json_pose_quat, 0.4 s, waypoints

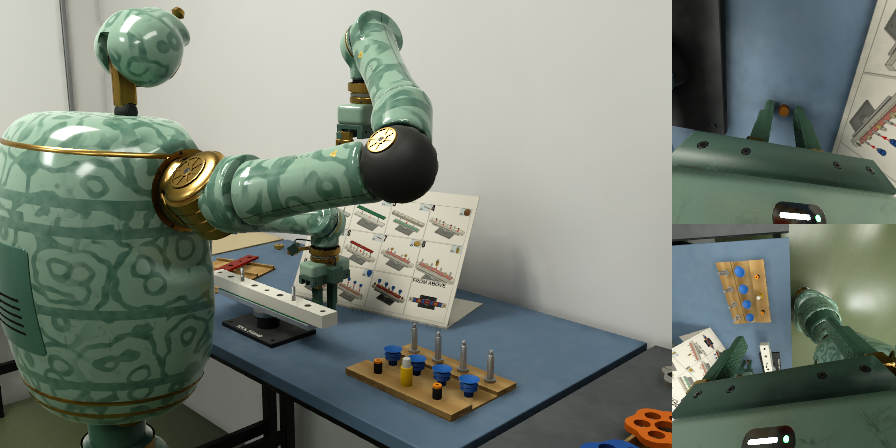R 288 -338 387, 0 0 -100, -99 -17 0, 110. L 530 49 15, -1 1 -100, 100 0 -1, 28. Base. Camera -510 -1134 586, 66 72 -23, 74 -67 -1
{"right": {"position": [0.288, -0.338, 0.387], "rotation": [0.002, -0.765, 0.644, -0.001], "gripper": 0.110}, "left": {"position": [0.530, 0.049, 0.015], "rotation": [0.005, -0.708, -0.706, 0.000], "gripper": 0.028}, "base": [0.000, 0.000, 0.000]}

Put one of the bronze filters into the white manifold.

{"right": {"position": [0.288, -0.338, 0.388], "rotation": [0.002, -0.764, 0.645, 0.000]}, "left": {"position": [0.530, 0.049, 0.020], "gripper": 0.000}}
